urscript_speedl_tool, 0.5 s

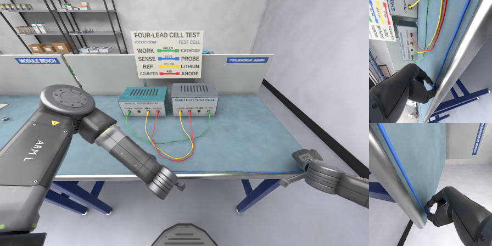R 530 503 264, 71 70 2, -1 -1 100, 0, tips 9 37 123, 23 53 126, 6 44 63, -10 41 57, -21 41 51. L -192 509 249, -71 70 0, 1 1 -100, 1, tips 15 -35 124, 16 -58 125, 6 -44 64, -10 -41 57, -21 -41 52. Base. Head 0 40. Camera 522, 0 68 73, 100 0 0

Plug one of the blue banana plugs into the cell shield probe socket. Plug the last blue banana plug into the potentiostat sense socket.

speedl(in_tool([-0.001, 0.000, -0.001, 0.00, 0.00, 0.00]), a=5) # right
rq_move(255) # right
set_thumb([-0.011, -0.026, 0.009]) # right
set_index([0.002, 0.028, 0.012]) # right
set_middle([0.000, 0.002, -0.001]) # right
set_ring([-0.002, 0.002, -0.001]) # right
set_little([-0.001, 0.002, -0.001]) # right
speedl(in_tool([0.000, 0.000, 0.000, 0.00, 0.00, 0.00]), a=5) # left
rq_move(254) # left
set_thumb([0.000, 0.000, 0.000]) # left
set_index([0.000, 0.000, 0.000]) # left
set_middle([0.000, 0.000, 0.000]) # left
set_ring([0.001, -0.004, -0.002]) # left
set_little([0.000, 0.000, 0.000]) # left
set_base([0.000, 0.000, 0.000])
set_head([0.00, 0.00])
